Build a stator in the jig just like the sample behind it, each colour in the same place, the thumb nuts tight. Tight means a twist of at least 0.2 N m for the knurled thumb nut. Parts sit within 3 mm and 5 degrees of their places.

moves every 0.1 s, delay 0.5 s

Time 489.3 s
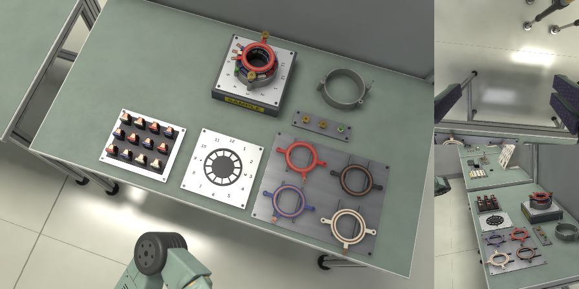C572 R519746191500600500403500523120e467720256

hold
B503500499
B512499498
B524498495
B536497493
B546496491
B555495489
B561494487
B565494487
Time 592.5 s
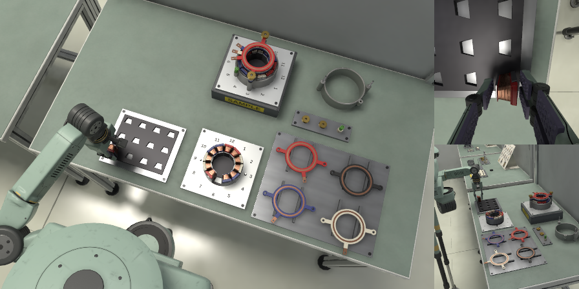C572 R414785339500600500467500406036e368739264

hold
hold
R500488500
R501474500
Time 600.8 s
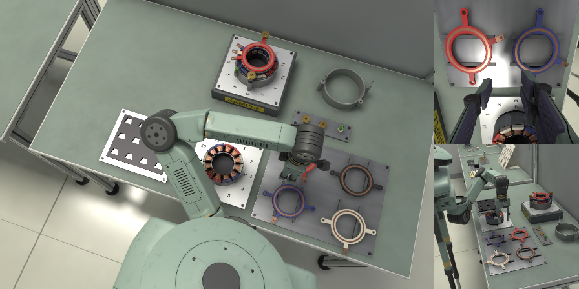C572 R553766316500600500467500406042e466722332

R526500559501527500500e528513518
R527500560502528500500e528501511
R528500562502529500500e531499510
R527500561502528499500
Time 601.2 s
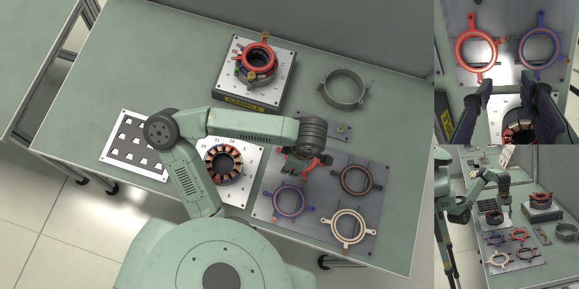C572 R556761321500600500459500409042e469722333

R527501560501528499500
R527501560501529500500e539496506
R528500561502529500500e543493503
R527499561503528499500
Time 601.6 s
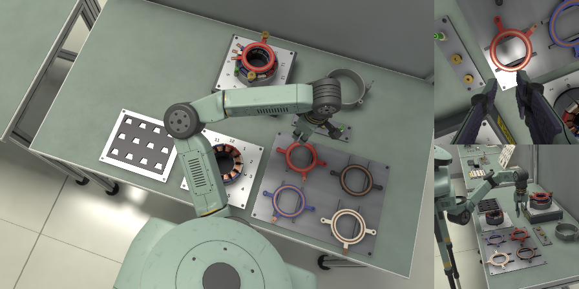C572 R566761345500600498427499431028e481727341

R526502558502527499500
R522508550502523499500
R517514538502518499500
R510517523502511500500
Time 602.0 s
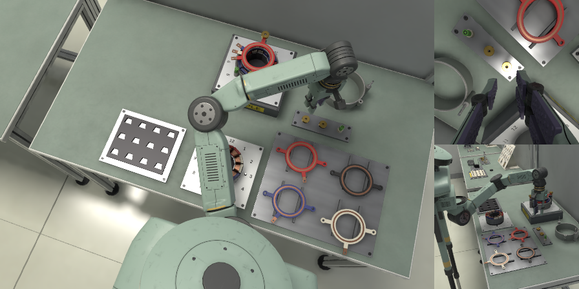C572 R578761370500600498406499466028e496729345

R505516510
R502509503502501500500
hold
hold
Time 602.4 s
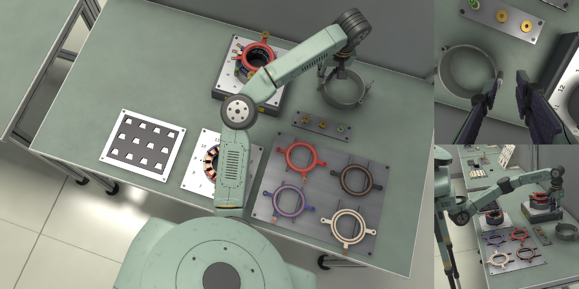C572 R588762393500600498400500502028e517730346

R500500500
R500501500
R500507500
R500514501
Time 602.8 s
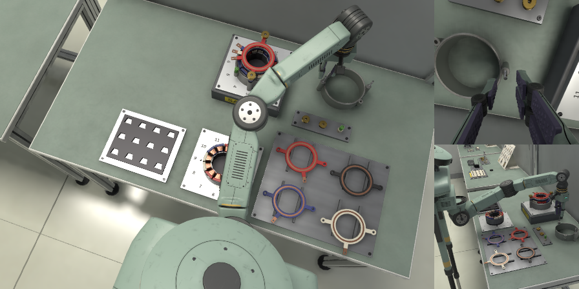C572 R591768399500600499401500512028e523733346

R501520501
R501523500
R501519500
R500514500
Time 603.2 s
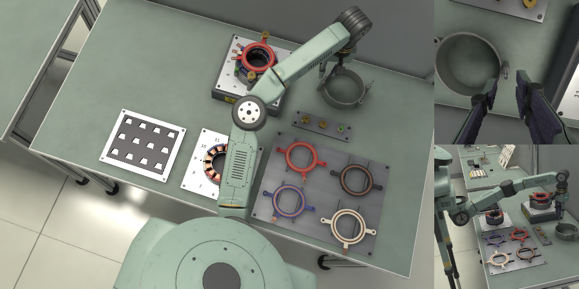C572 R591768399500600500401500512028e522733346

R500507500
hold
hold
R500499500500500500472
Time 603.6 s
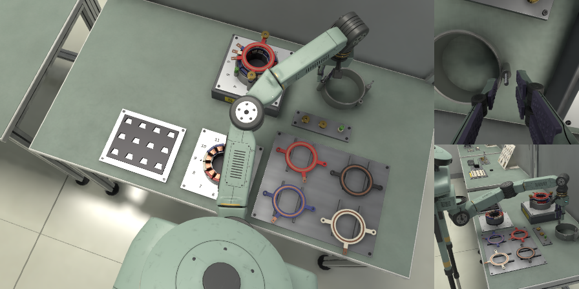C572 R591775400500600500401500512028e521737348

hold
R500500500
hold
hold
hold
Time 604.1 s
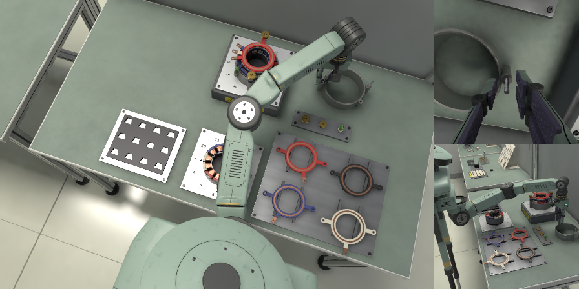C572 R591779400500600500401500512028e520738348

hold
hold
hold
hold
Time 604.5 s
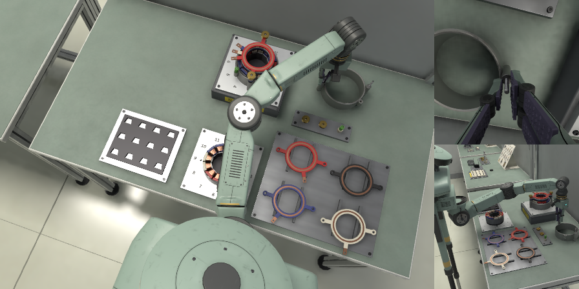C572 R591779400500600500401500512007e520738348

R500492500
R499482500
R499467498
R498456495
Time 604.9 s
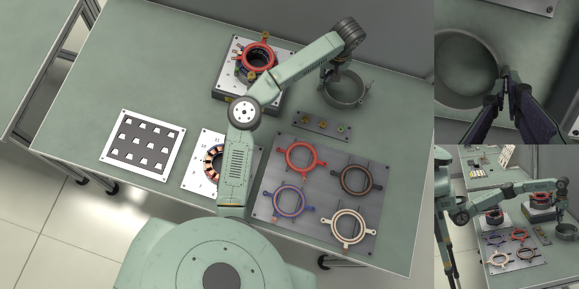C572 R591779400500600500401500512005e520738348

R491450488500501498500
R481455480
R470469471500502498500
R464485464499502498500
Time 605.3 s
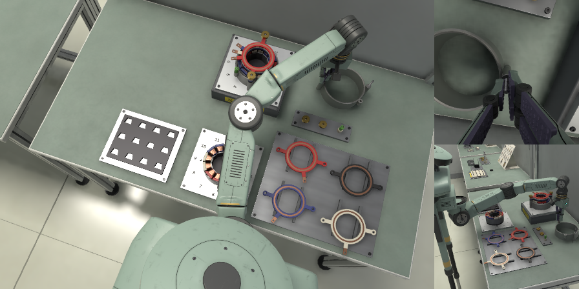C572 R591776400499600500401499512005e521737348

R459495460498503499500
R459498459498503499500
R458499459498503499500
R458499461498502499500e446498485
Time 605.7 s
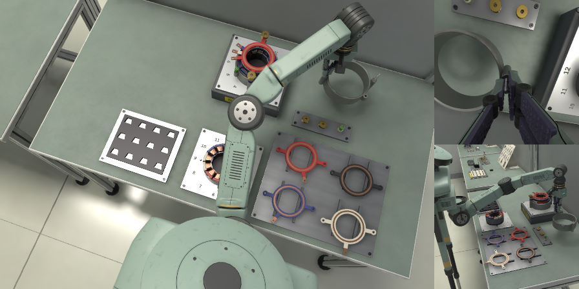C572 R587758395500600501401500513005e518728345

R456499462498502499500e445492478
R455499463499503499500e447495476
R454499465499503499500e449504476
R453500467498503498500e451510476
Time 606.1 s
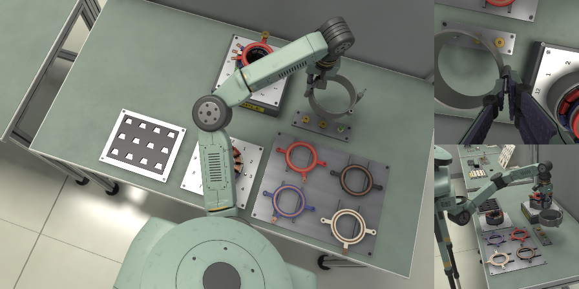C572 R571755380501600501402500517005e494726344

R451500470498503499500e452504469
R450499472498502499500e452498461
R448499474499502499500e454502458
R447500476499503499500e456500452
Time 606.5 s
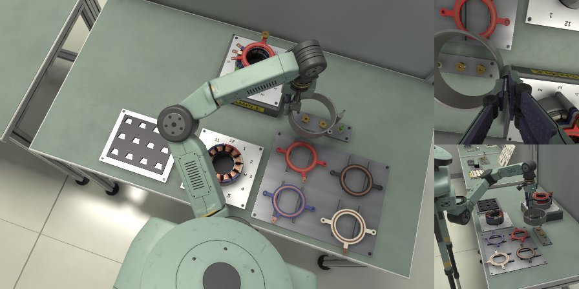C572 R554755364501600501402501521005e472724336

R446500479499503499500e459503450
R447499480499503499500e464501446
R447500481499503499500e468501442
R446500481e472503441
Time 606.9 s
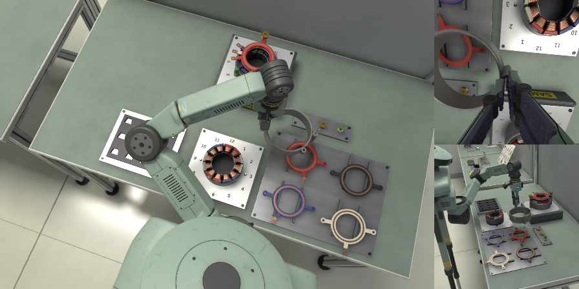C572 R534755351502600500403502525005e452726324

R449501482499502499500e477509448
R455503484499503499500e483507451
R469507490e490504464
R483509494
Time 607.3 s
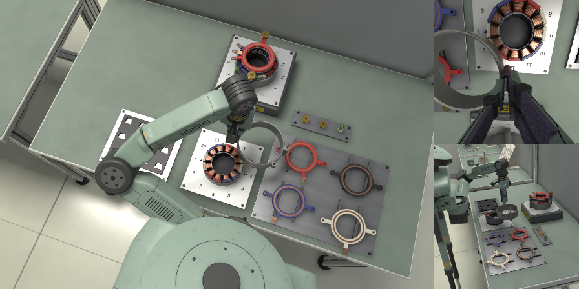C572 R512755342502600500404502529005e435726303

R494506498
hold
R500499500
hold
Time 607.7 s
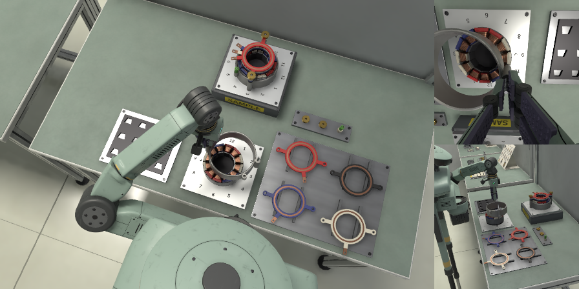C572 R491756335503600500405502533005e426729281

R500500500499500499500
R500503501499499499500
R500507501499498499500
R500510500
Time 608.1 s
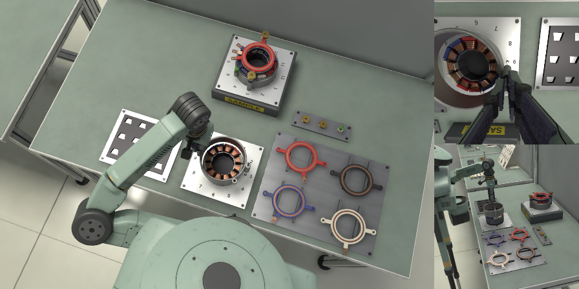C572 R486759334502600500406502533005e424730276

R500510500
R500512499
R500514500
R500517500e498507498
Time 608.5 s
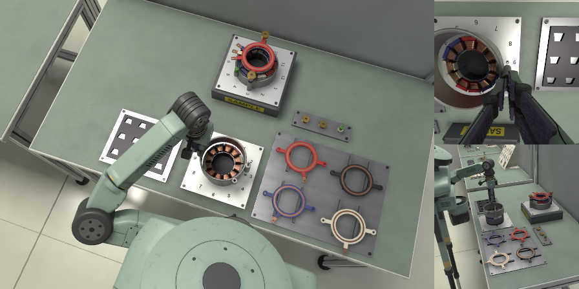C572 R486760334502600499405502532005e424730276

R501519500
R500516499
R500513499
R500510500
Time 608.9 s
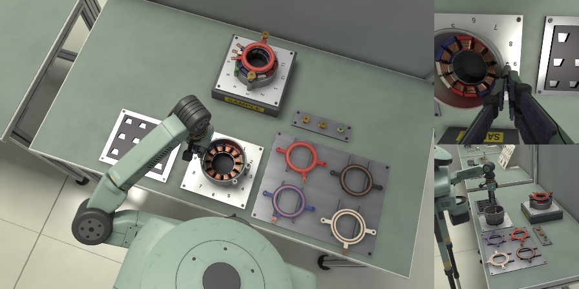C572 R486765334502600499405502531005e423733276

R500508500
R500504500
hold
hold
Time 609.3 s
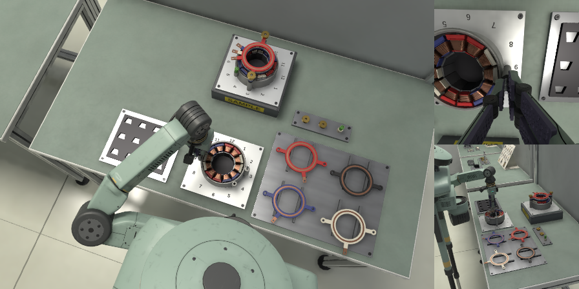C572 R487773334502600499405502531005e422736275

R500500500500500500514
hold
hold
hold
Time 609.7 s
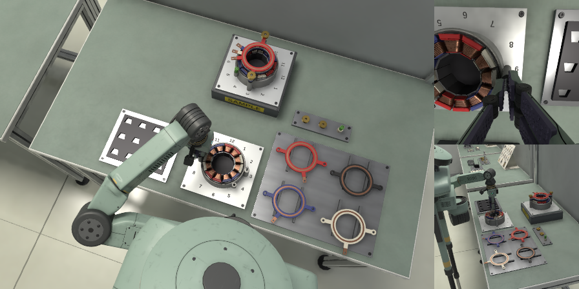C572 R487776334502600499405502531005e421738275

hold
hold
R500495500
R500484500
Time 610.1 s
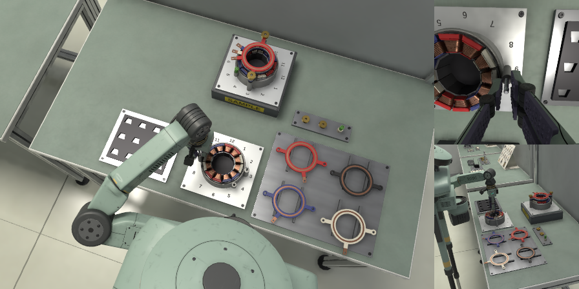C572 R487776334502600499405502531016e421738275

R500472500
R500462500e507478501
R501461500
R501471500
R500484500
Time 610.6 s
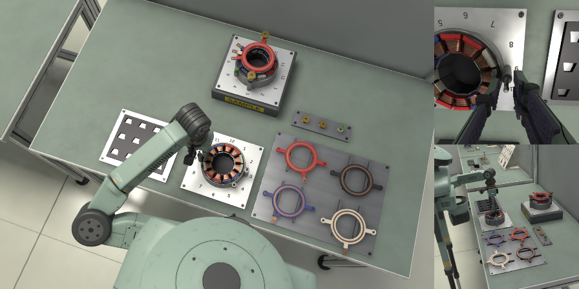C572 R486775334502600499405502531020e421738275

hold
hold
R500500500
hold
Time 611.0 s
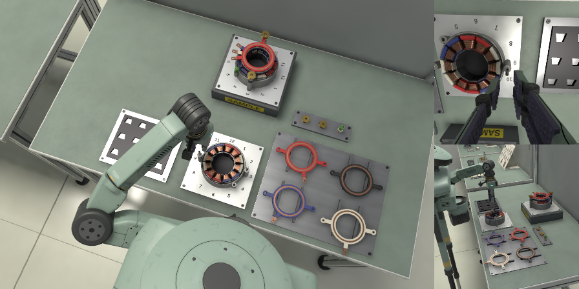C572 R487760334502600499405502531020e424731276

B496503500
B486509500
B472517500
B461524500
B458526500
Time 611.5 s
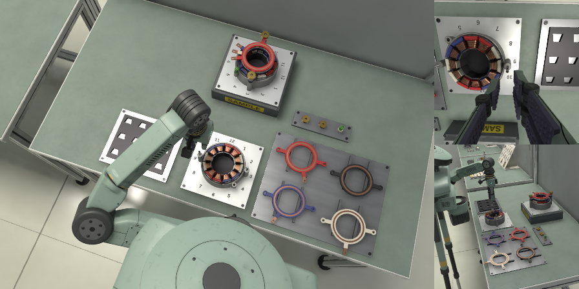C572 R487757334502600499405502531020e425729276

B463523499
B476515499
hold
hold
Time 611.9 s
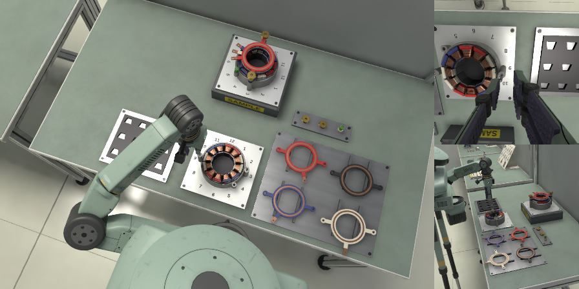C572 R480757329502600499405502531020e420729273

hold
hold
hold
hold
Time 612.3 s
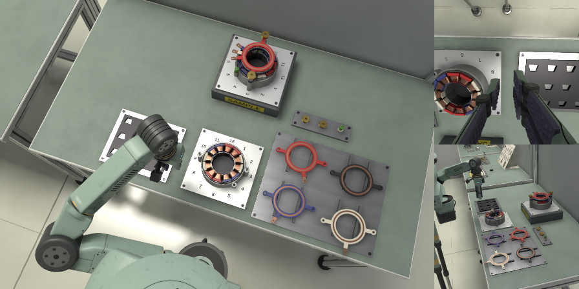C572 R467757318502600499405503531020e406729261

R511501503500500500508
R525501507
R544502513
R557503517e523482549
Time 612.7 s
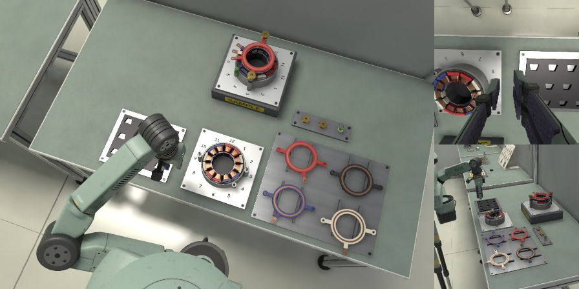C572 R468757319502600499405502531020e406729262

R565503518e531487561
R568503519501500500500e537497568
R570503520e544495565
R570503520
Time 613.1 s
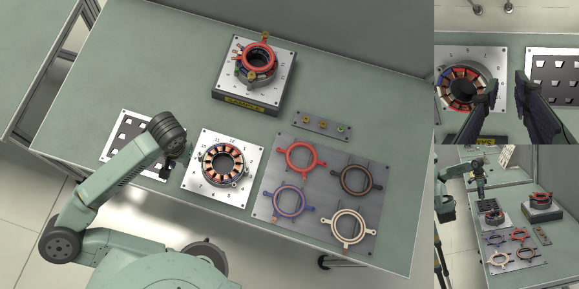C572 R475758321502600499405502531028e408727265

R569503519e553495552
R571503519e558501551
R570504520e561500543
R571503520501500500500e565507541
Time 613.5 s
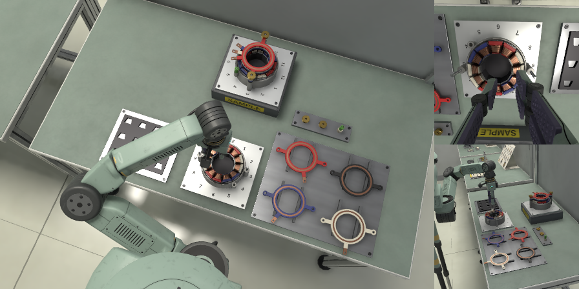C572 R502759329501600499405501532028e420722289

R569503520e566510534
R571504520
R571504520
R570503520
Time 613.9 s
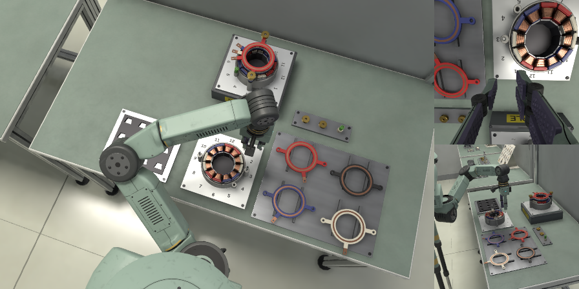C572 R531760337501600499405501532028e442719311

R569503520
R568504520
R568506520
R562511518502500500500
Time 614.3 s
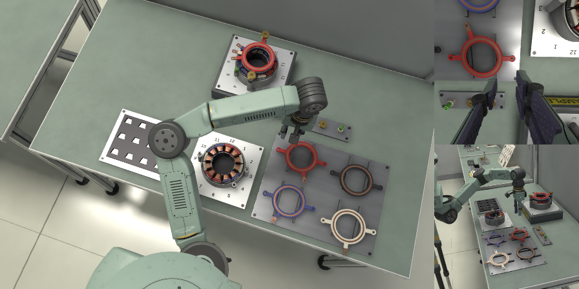C572 R560762345500600498405500532028e470721326

R546523514
R527534508
R510532505
R503523502
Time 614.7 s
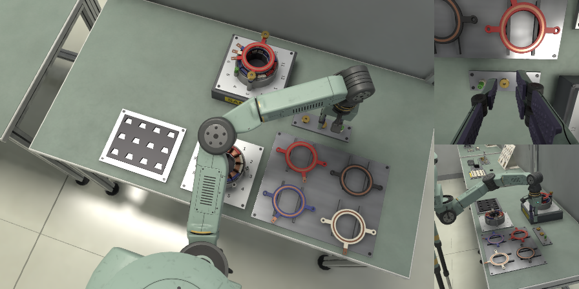C572 R588763352500600498405500532028e501723328

R500512501
hold
hold
hold
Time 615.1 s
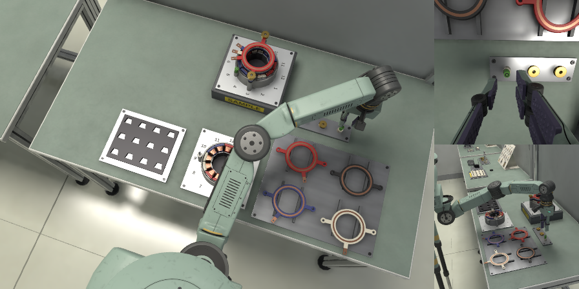C572 R605773357499600499405499532028e523730325

R499508500
R497516500499500500500
R497519500
R499515500
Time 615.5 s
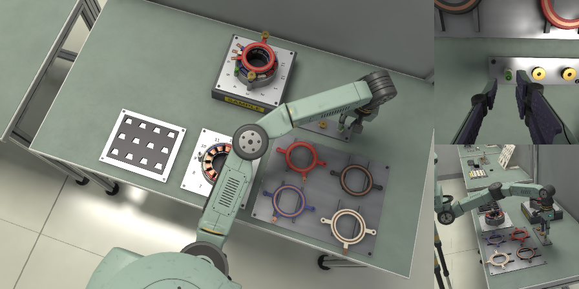C572 R605777357500600500405500532028e522732326

R500509500
hold
hold
R500500500500500500472
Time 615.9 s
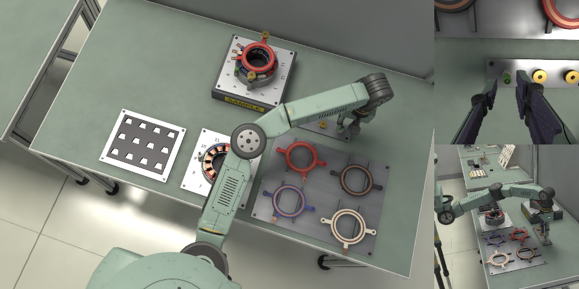C572 R604781357500600499405500532028e521734327

hold
hold
hold
hold
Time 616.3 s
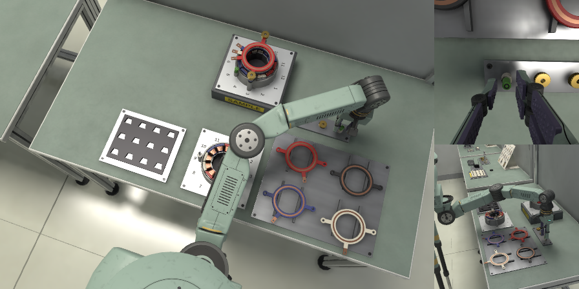C572 R604785357500600499405500532028e520736328

hold
hold
hold
hold
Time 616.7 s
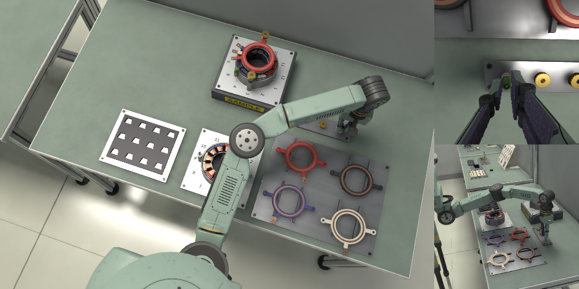C572 R604785357500600499405500532011e520736328

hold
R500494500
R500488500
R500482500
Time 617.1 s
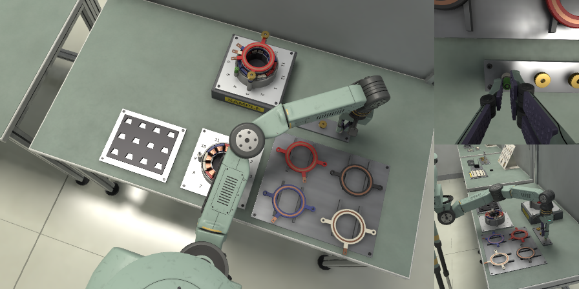C572 R604785357500600499405500532010e520736328

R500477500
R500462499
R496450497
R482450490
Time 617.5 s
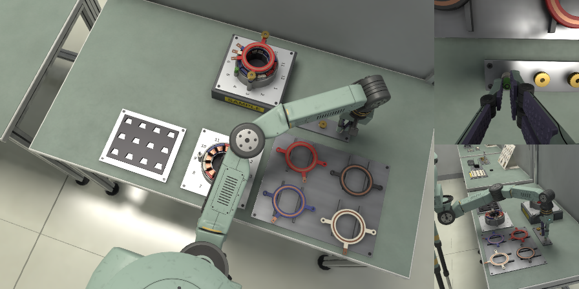C572 R604783357500600499405500532010e520735328

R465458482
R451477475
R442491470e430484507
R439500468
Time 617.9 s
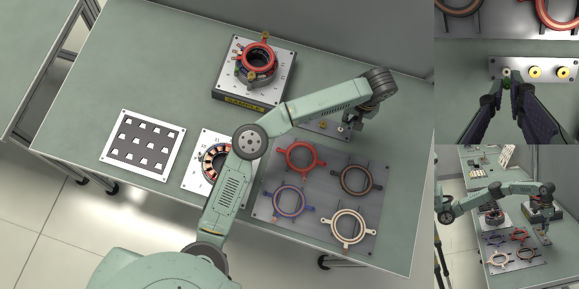C572 R604771357500600499405500532011e522731326

R440502467
R440502467
R440502468
R439502467
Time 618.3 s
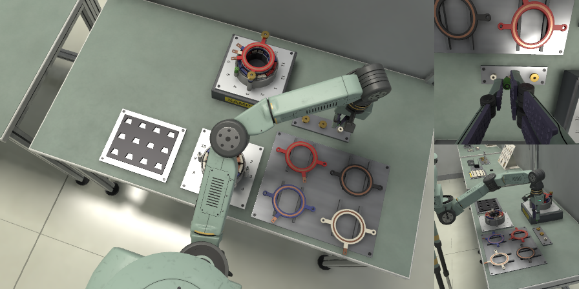C572 R589756349501600501405500532010e508721326

R440502468
R439502467
R439502467
R439502467e444512472
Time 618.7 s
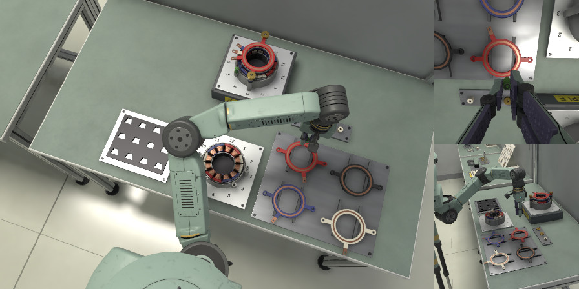C572 R564757336501600501405500532010e480717326

R442504469e447515470
R451511473
R463518480
R479520489
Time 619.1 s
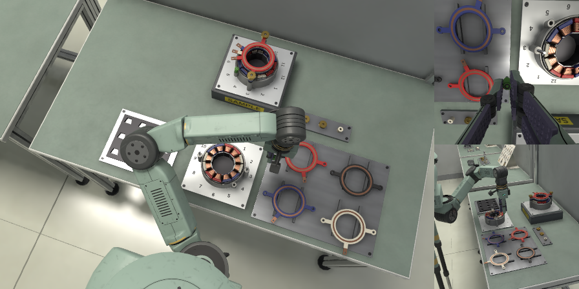C572 R539757322501600501405500532010e454719319

R491517495
R498511498
hold
hold
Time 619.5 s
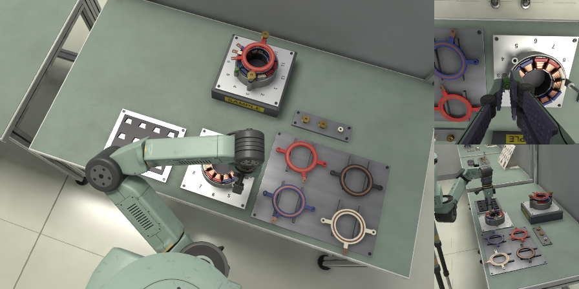C572 R517760310501600500405500532010e432726307

hold
R500507500e496493492
R500514500e493488486
R500515500e494493490
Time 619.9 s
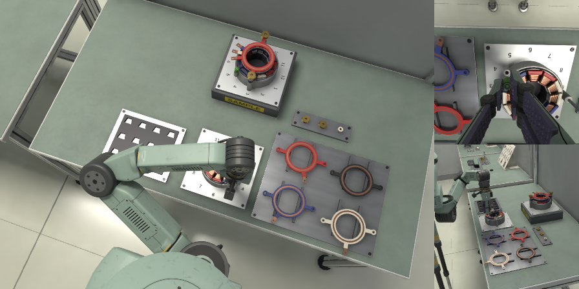C572 R513766308500600499405500532010e427732305

R500511500501500499500
R500509500
R500507500
R500506500
R500505500
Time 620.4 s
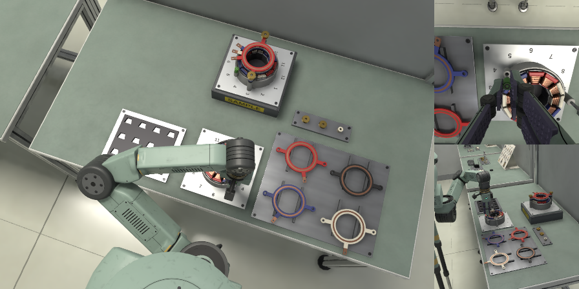C572 R513769308500600499405500532010e426729302

hold
hold
R500502500
hold
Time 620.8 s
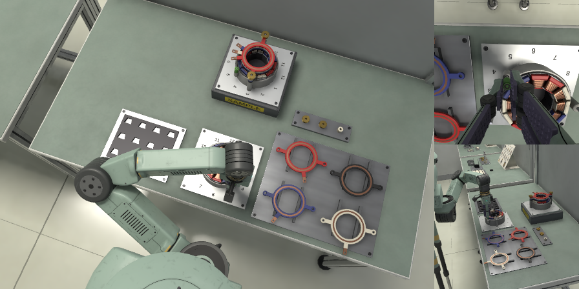C572 R513773308500600500405500532010e425730301

hold
R500505500
R500508500
R500510500
R500510500
R500511500
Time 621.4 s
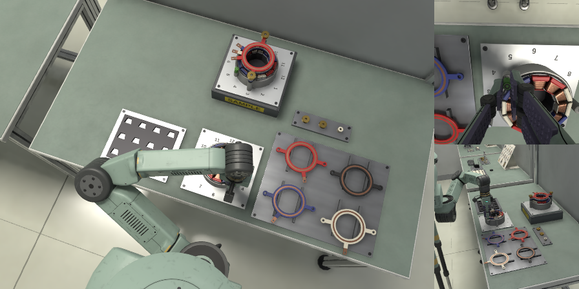C572 R513774309500600500405500532010e424730302

R500509500
hold
hold
R500505500
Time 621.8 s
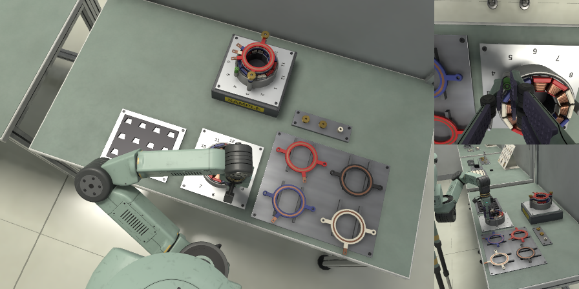C572 R513776308501600501405500532010e424731302

R500502500
hold
R500502500
hold
hold
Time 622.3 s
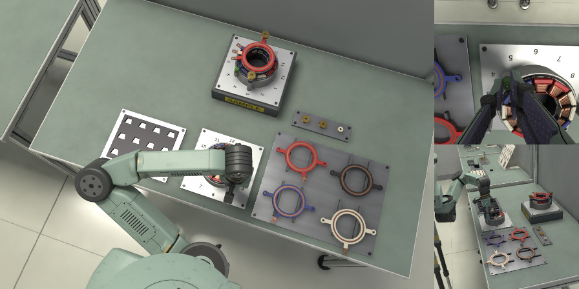C572 R513776308501600501405500531010e424732302

R500500500
hold
hold
hold
R500500500500500500514
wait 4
